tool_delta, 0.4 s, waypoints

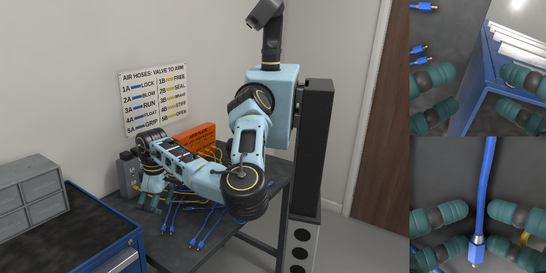R 126 737 1167, 0 100 0, -43 0 90, 14, tips 19 -15 109, 19 15 109, -19 15 109, -19 -16 108. L -148 519 716, 0 100 0, -34 0 -94, 34, tips 19 25 110, 19 -25 109, -19 -25 109, -19 25 110. Base. Camera 1549, -1 37 93, 100 2 0

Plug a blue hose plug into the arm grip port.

R500500500500500500486t500507501i500493500m500500500r500500500 L500500500500500500501t500500500i500500500m500499500r500501500 B500500500
